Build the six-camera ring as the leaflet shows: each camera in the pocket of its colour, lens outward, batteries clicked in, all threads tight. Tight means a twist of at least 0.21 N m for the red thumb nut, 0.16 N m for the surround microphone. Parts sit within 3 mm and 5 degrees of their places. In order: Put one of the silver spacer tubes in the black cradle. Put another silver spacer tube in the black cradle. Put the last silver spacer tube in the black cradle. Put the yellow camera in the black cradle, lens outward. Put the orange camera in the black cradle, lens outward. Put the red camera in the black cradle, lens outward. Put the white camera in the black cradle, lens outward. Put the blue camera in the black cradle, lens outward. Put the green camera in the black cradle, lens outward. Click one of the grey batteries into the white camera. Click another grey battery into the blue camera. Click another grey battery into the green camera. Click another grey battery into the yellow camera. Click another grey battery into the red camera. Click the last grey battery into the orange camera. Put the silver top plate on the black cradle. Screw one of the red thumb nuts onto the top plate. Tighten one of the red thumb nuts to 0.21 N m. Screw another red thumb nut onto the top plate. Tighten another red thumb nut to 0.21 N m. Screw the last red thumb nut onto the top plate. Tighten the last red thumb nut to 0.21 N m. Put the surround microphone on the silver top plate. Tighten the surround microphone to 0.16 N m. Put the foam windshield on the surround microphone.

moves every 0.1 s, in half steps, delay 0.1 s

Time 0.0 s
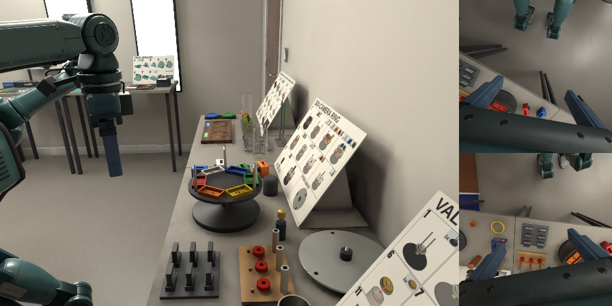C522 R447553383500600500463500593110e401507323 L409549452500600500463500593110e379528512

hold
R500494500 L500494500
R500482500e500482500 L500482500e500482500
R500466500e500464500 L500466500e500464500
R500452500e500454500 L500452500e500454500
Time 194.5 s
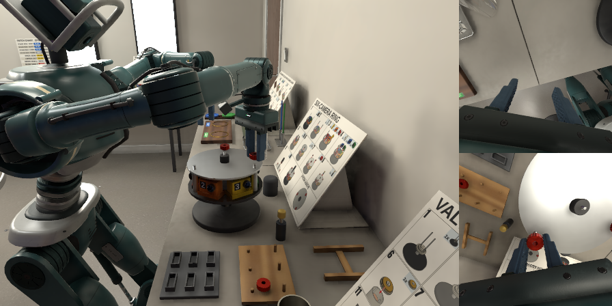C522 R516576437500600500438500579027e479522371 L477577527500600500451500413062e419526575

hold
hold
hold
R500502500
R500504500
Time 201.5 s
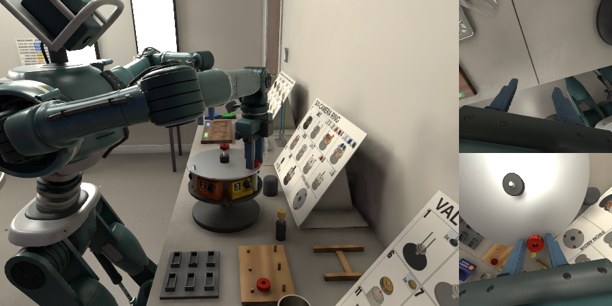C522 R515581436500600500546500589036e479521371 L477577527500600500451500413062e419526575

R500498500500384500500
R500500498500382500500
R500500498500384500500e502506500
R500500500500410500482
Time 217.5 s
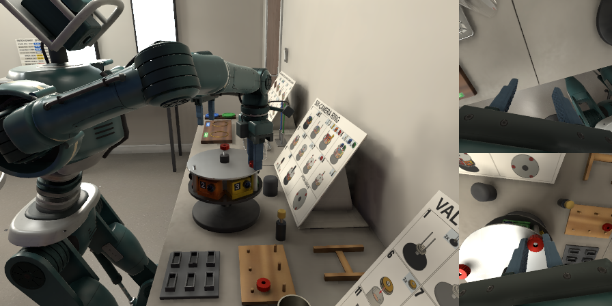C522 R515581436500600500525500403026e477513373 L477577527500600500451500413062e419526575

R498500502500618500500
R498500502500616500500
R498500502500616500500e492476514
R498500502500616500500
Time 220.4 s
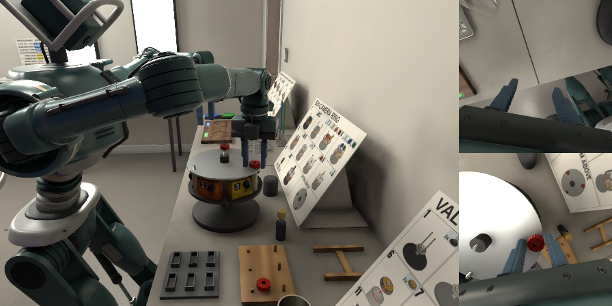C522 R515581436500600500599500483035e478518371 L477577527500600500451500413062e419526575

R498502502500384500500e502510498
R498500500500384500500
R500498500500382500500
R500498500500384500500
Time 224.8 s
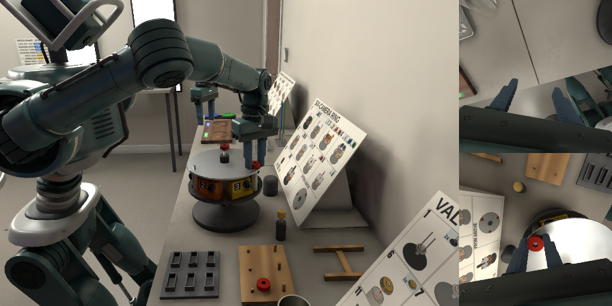C522 R515581436500600500408500462027e474505377 L477577527500600500451500413062e419526575

hold
R498500498
hold
R498500498500504502500
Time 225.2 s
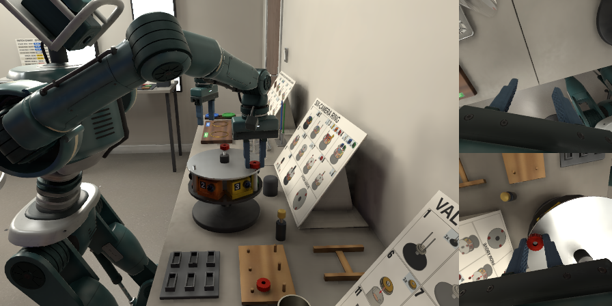C522 R515581436500600500400500492026e474504378 L477577527500600500451500413062e419526575

R498500498500524502500
R498500498500542500500
R498500498498532500500
hold
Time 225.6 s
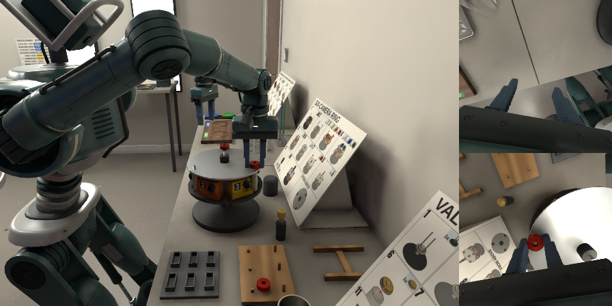C522 R515582436500600501400500510027e473503378 L477577527500600500451500413062e419526575

hold
R498500498500504500515
R498500498500504500512
hold
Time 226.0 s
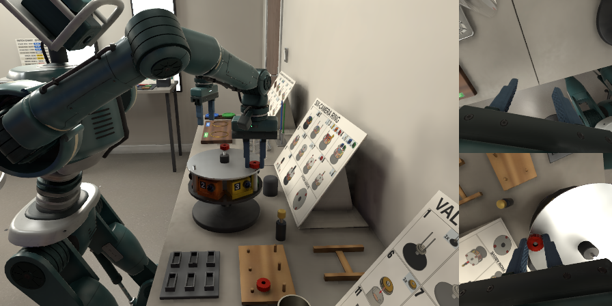C522 R515582436500600500401500513030e473503379 L477577527500600500451500413062e419526575

R500498500
hold
hold
R500484500500498500500
R500470496500494500500
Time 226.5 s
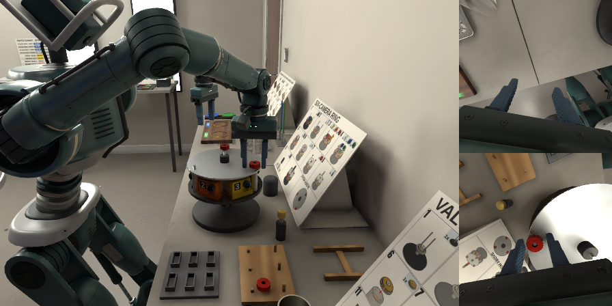C522 R515581436500600500401500513038e473502379 L477577527500600500451500413062e419526575

R500464478500482500500
R501468454500464500500
R499490432500434500500
R499514416500410502500
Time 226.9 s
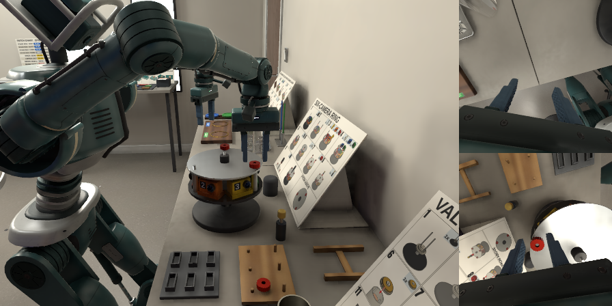C522 R515574430500600500400500494038e471500374 L477577527500600500451500413062e419526575

R499536410500396502500
R501544410500390500500
R499550414500388500500e485538430
R497552416500390500500
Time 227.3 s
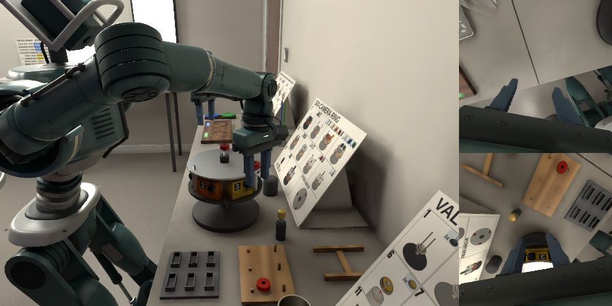C522 R515582411500600501431500428038e469507357 L477577527500600500451500413062e419526575

R497556416498390500500
R499558416500388500500
R499560416500388500500
R501558420500390500500e477540452
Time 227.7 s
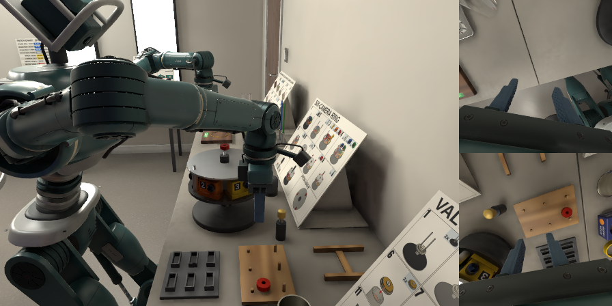C522 R515594394499600500503500400038e465516343 L477577527500600500451500413062e419526575

R501556424500396498500e477532460
R499552430500406498500
R497552440500428500500
R499550452498454500500
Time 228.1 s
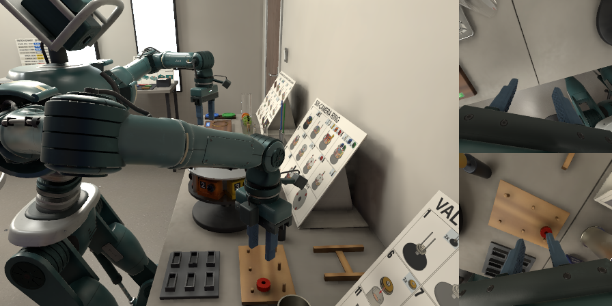C522 R515605378500600500568500426038e461524334 L477577527500600500451500413062e419526575

R500542470500478500500
R500528488
R500514498
hold
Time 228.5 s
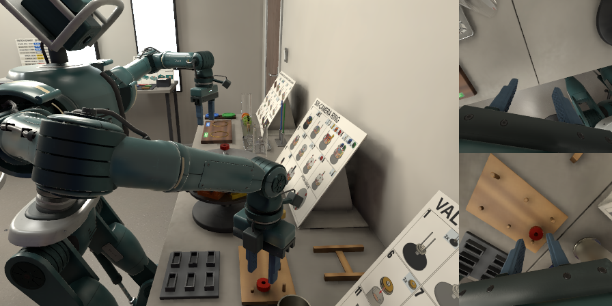C522 R515613373500600500578500437038e459529331 L477577527500600500451500413062e419526575

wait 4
R502498502
hold
hold
hold
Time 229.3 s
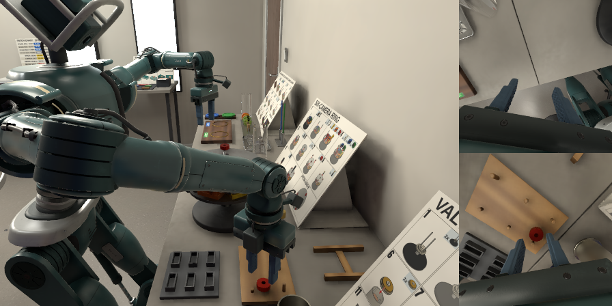C522 R515613373500600500578500437038e459529332 L477577527500600500451500413062e419526575

R502508500
R502518500
R502530498
R500536498
R500532498
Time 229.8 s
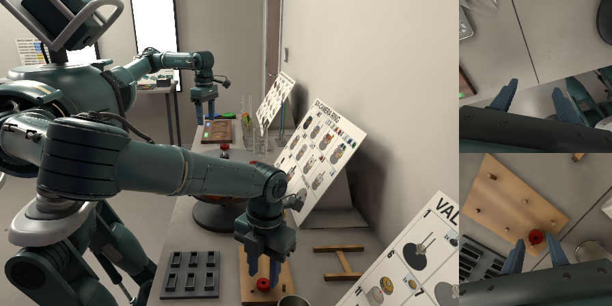C522 R515616373500600500578500437038e460531332 L477577527500600500451500413062e419526575

R500520498
R500510498
hold
hold
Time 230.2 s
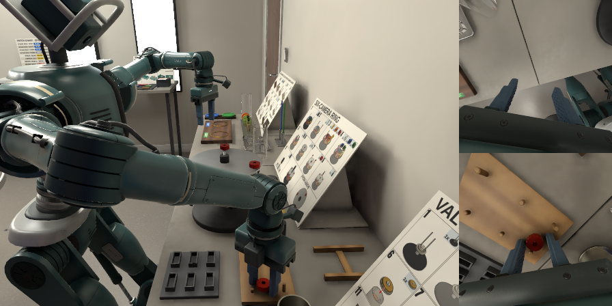C522 R515621373500600500578500437038e461533333 L477577527500600500451500413062e419526575

R500500500500500500479
hold
hold
hold
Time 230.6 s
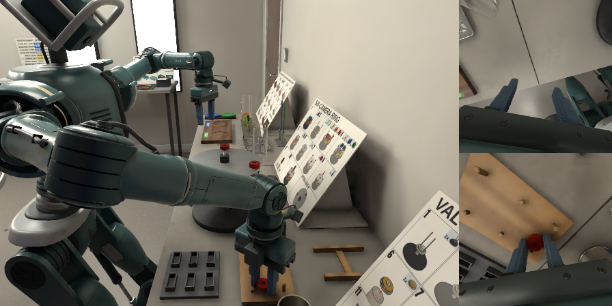C522 R515621373500600500578500437027e461533333 L477577527500600500451500413062e419526575

hold
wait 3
R500486500
R500470502500496500500
R492448512500480500500
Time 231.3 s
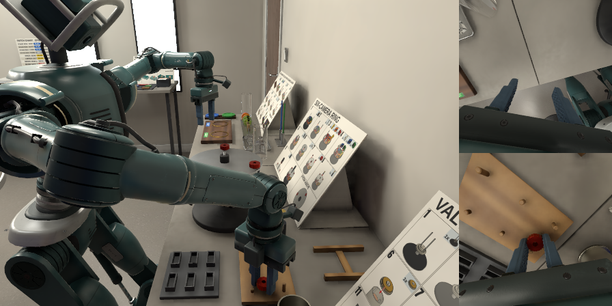C522 R515619373500600500578500437026e461533333 L477577527500600500451500413062e419526575

R482436524500460500500e488468494
R477430536500434500500e492462500
R475430544498412500500
R471436554498400500500
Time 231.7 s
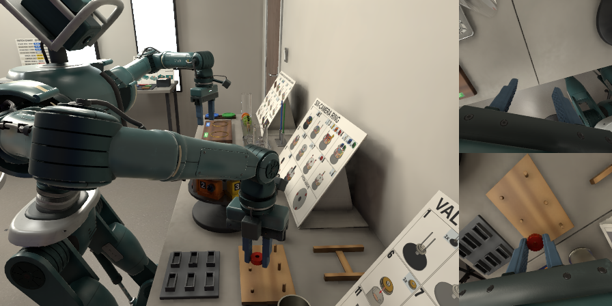C522 R512606378500600500595500469026e459527331 L477577527500600500451500413062e419526575

R467446557500398502500
R463452559500396502500
R463452559500396502500e506478512
R463456559500398500500e510476518
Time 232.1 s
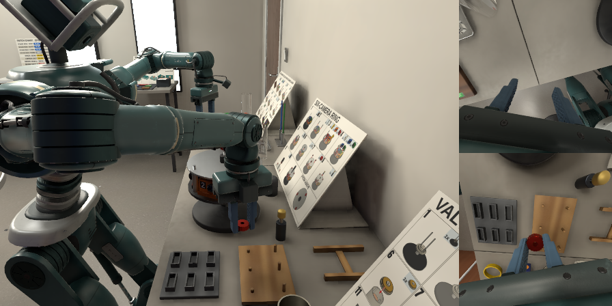C522 R505595390500600500591500541026e459522333 L477577527500600500451500413062e419526575

R465458561500398500500e514480522
R463460563500396502500e516484524
R461458561500398502500e516482526
R461456563500398500500e518482530
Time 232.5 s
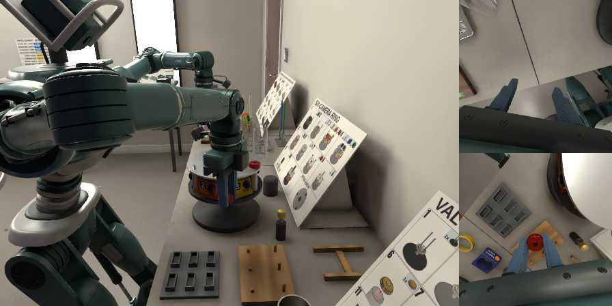C522 R497586403500600500539500592026e461518337 L477577527500600500451500413062e419526575

R459456567500398500500e519482534
R459460567500398502500e521484538
R459462565500398502500e523488540
R461464563500398500500e521484542
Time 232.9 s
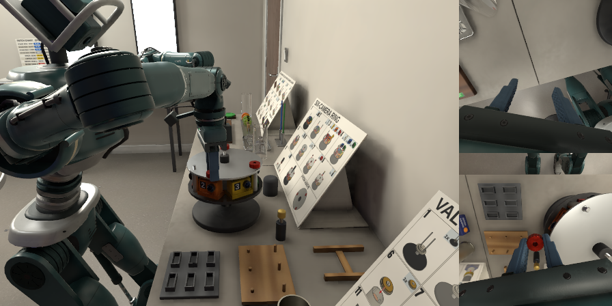C522 R488577417500600500467500594026e465514345 L477577527500600500451500413062e419526575

R461464563502400500500
R463466557500414502500
R465470551500430502500
R471478548500454500500
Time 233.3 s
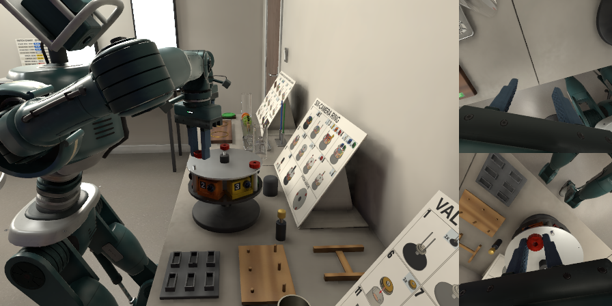C522 R480569429500600500416500554026e470511354 L477577527500600500451500413062e419526575

R477488540500476500500
R486500526500492500500
R494510510e502498508
R498510502502500500500e500500500
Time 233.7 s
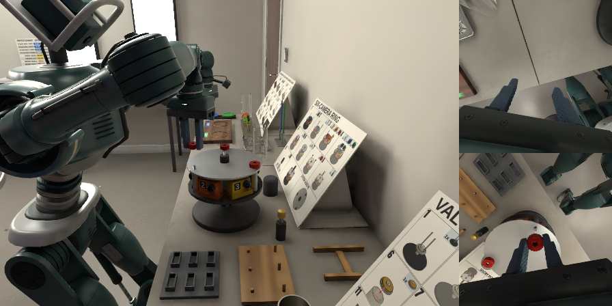C522 R476568436500600500408500539026e473510361 L477577527500600500451500413062e419526575

Re498496498
hold
hold
R500516498
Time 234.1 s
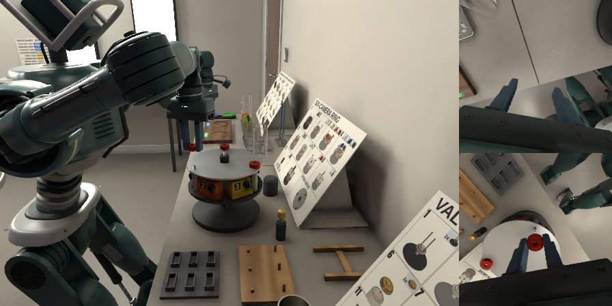C522 R476569436500600500408500539026e472510361 L477577527500600500451500413062e419526575

R500530498
R498536498
R498534500
R498528502
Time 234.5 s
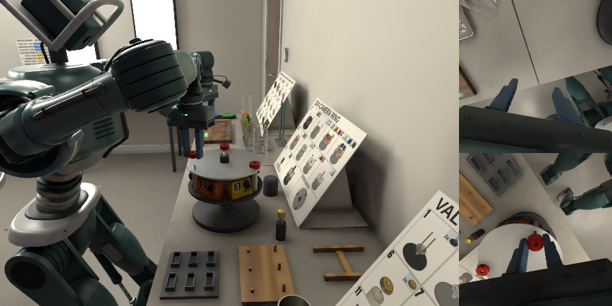C522 R476574436500600500408500539026e473512361 L477577527500600500451500413062e419526575

R500518502
R500508500
hold
hold
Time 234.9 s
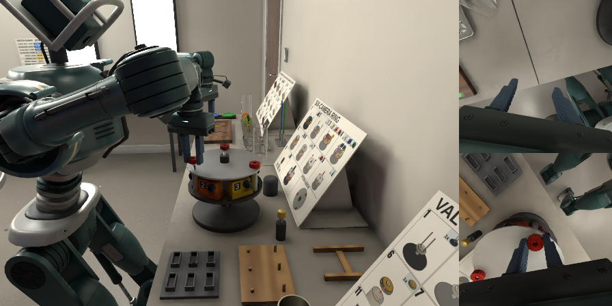C522 R475578436500600500408500539026e474514361 L477577527500600500451500413062e419526575

hold
R502500500
R504502498
R504508498
R502512498
R500514500
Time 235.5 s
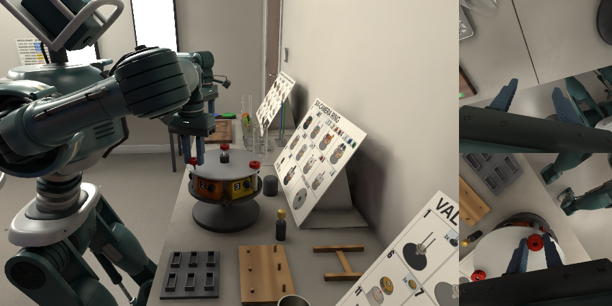C522 R476578436500600500408500539026e474515361 L477577527500600500451500413062e419526575

R498514500
hold
hold
R500500498
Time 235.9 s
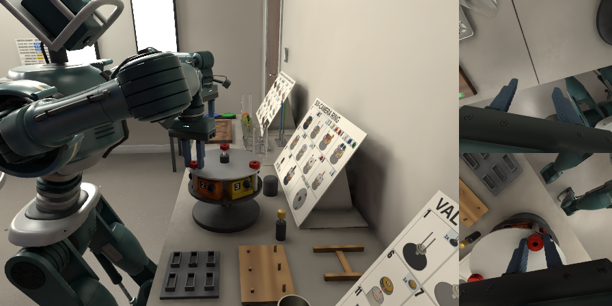C522 R476581436500600501408500539026e475516361 L477577527500600500451500413062e419526575

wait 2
R500500498500546500500
R502500498500592500500e494480504
R502500496500614500500
R500500496500616500500e490472504
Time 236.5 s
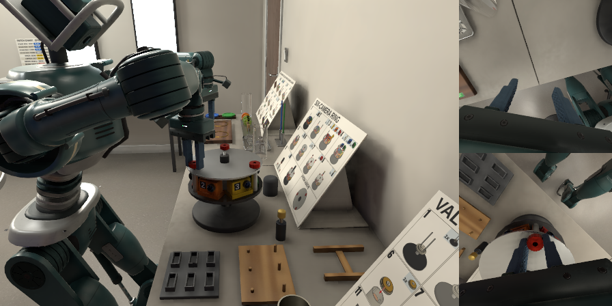C522 R476581436500600501424500565026e474514361 L477577527500600500451500413062e419526575

R500500496500618502500
R500500496500618502500
R500500496500616500500e490474506
R500500496500618500500
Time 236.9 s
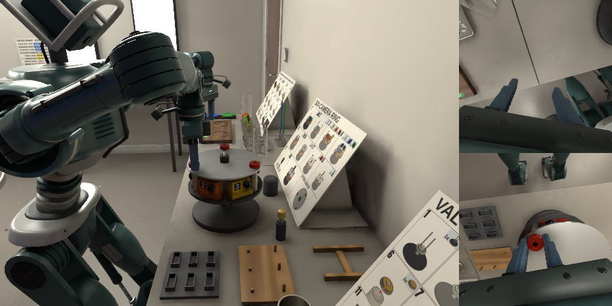C522 R476581436500600500497500600026e473509362 L477577527500600500451500413062e419526575

R500500496500618500500e488472508
R500500498500618500500
R500500498500616500500e486468510
R500500498500616500500
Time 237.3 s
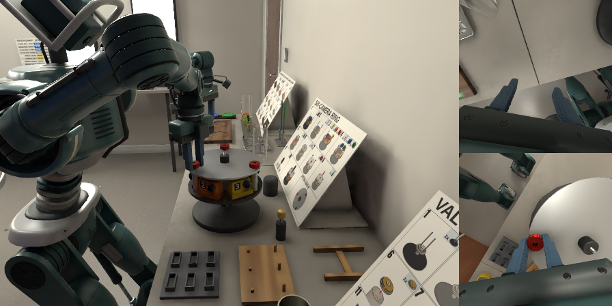C522 R476581435500600500573500569026e470504364 L477577527500600500451500413062e419526575

R500500498500616500500e484466514
R500500498500618500500
R500500498500618500500
R500500500500618500500e478464520
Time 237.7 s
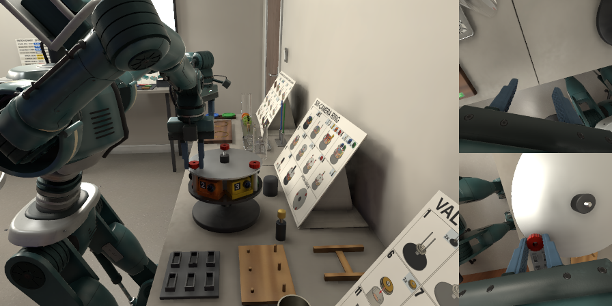C522 R476581435500600500600500493026e467497366 L477577527500600500451500413062e419526575

R500500500500616500500
R502500502500616500500
R502500500500616500500e476462530
R502502500500616500500
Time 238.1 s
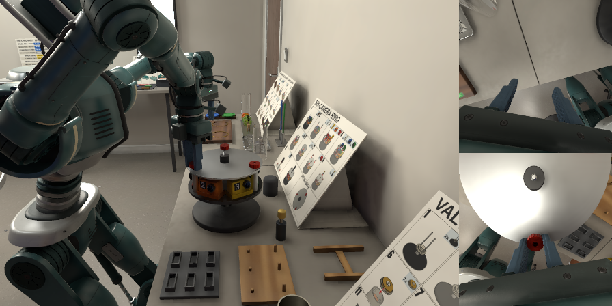C522 R476581435500600500561500421026e463490370 L477577527500600500451500413062e419526575

R502502500500616500500
R502502500500616500500
R502500500498616500500
R502500500498616500500e461464547
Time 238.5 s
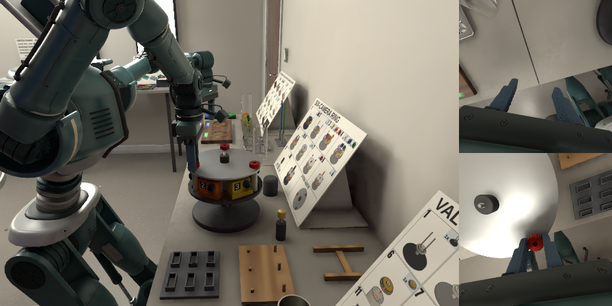C522 R475581436500600500482500402026e457482377 L477577527500600500451500413062e419526575

R502500500500616500500e467472541
R502500500500608500500e482484524
R502500498500570500500
R500500498500528500500
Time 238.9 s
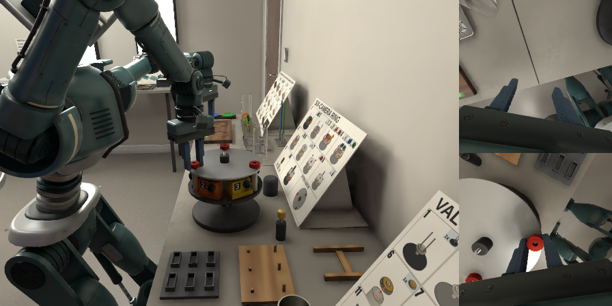C522 R476581436500600500416500445026e451477384 L477577528500600500451500413062e419526575

hold
hold
R500500498498500500515
R500500498498500500510
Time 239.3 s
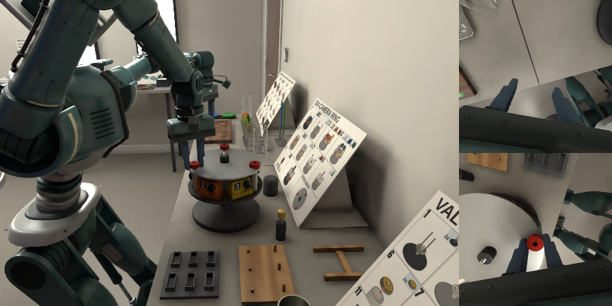C522 R476581436500600501410500456026e450476385 L477577527500600500451500413062e419526575

hold
hold
R500500500500490500500
R500500500500452500500
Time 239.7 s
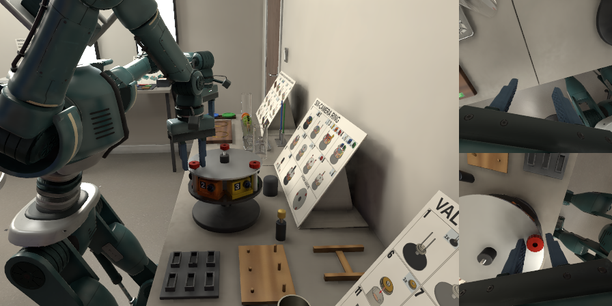C522 R476581436500600500410500456036e450476385 L477577527500600500451500413062e419526575

R500500500500412500500
R500498500500388500500
R500498500500384500500
R500500500500384500500
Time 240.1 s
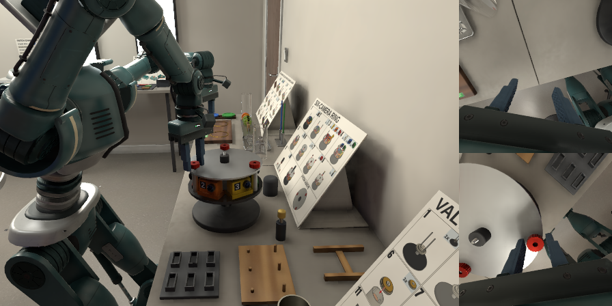C522 R476581436500600500445500417036e455480379 L477577527500600500451500413062e419526575

R500500500500384500500
R502500500500386500500
R502500500500386500500
R500500498500384500500
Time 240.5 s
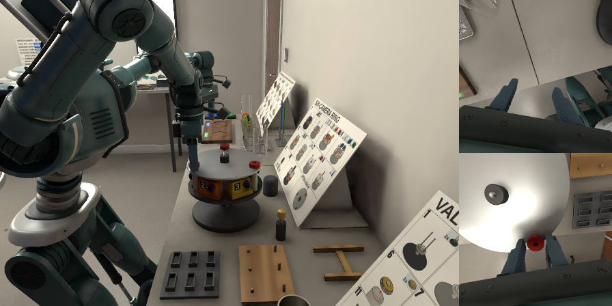C522 R476580436500600500525500403036e462489372 L477577527500600500451500413062e419526575

R500500498500384500500
R500500500500384500500e518532482
R500500500500384500500
R500500500500384500500
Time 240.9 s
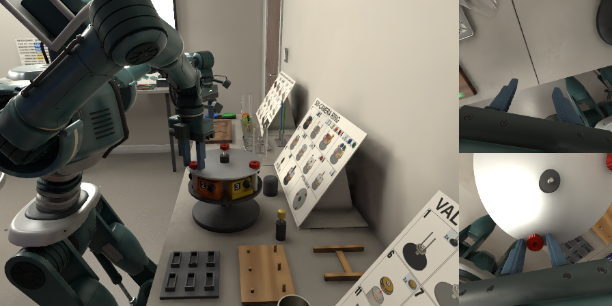C522 R476580435500600500588500453036e467497367 L477577527500600500451500413062e419526575

R500500500500384500500e514530488
R500500500500384500500
R500498500500384500500
R500500500500384500500
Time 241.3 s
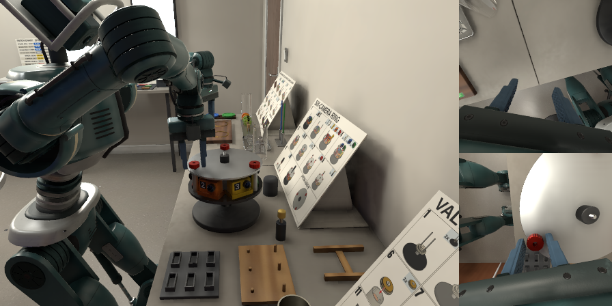C522 R476580436501600500594499534036e470503364 L477577527500600500451500413062e419526575

R500500500498384500500e510524494
R502500498498384500500
R500498500500384500500
R500500500500384500500e508522494
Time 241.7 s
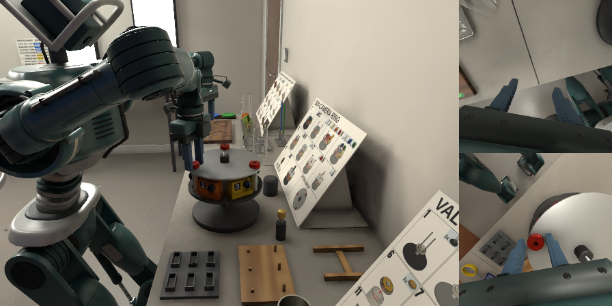C522 R476580435500600500538500592036e472509362 L477577527500600500451500413062e419526575

R500500500500384500500
R500500500500384500500
R502502500500384500500e506522498
R500502500500382500500
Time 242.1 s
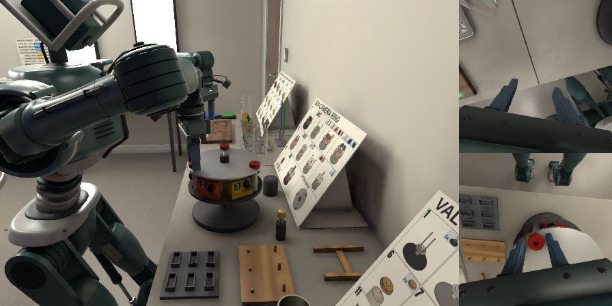C522 R476580435500600501457500591036e474514361 L477577527500600500451500413062e419526575

R500500500500392500481
R500500500500430500500
R500500500498472500500
hold
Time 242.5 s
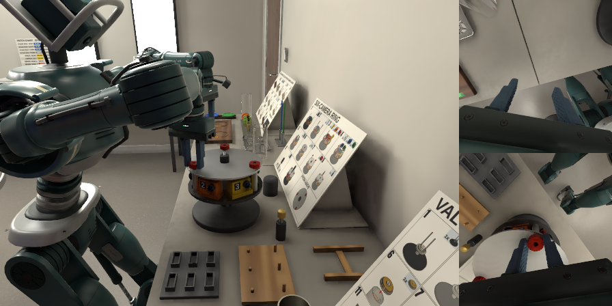C522 R476580435500600501409499541027e475518360 L477577527500600500451500413062e419526575

R502500498500508498500
R502500498500548498500e496486502
R502500498500590500500
R504500498498614500500e494476504
